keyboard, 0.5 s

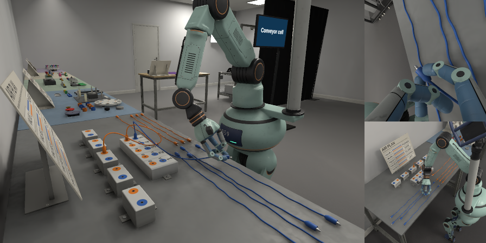R 154 347 701, 59 77 -26, -71 64 29, 18, tips 0 29 103, 11 -2 142, -11 -3 142. Base. Camera 390, 0 30 95, 100 -1 0

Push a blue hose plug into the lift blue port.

> a69 r92 s8 i3 q7 j26 x2
